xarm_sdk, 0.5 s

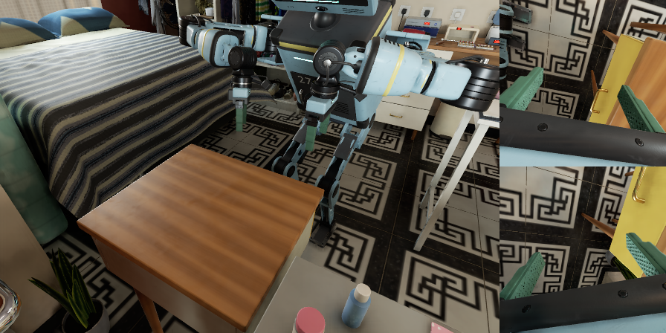R 468 -99 180, 21 15 -97, 79 56 26, 110. L 480 187 239, 0 0 -100, 99 17 0, 100. Base. Camera 1115 478 620, -63 -52 -58, -64 77 1
right.set_servo_cartesian([467.9, -99.1, 179.5, 165.0, 0.0, 125.1])
right.set_gripper_position(846)
left.set_servo_cartesian([480.2, 187.3, 239.0, 180.0, -0.1, 99.7])
left.set_gripper_position(775)
base.move(0.0, 0.0, 0.0)

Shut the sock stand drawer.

finish()
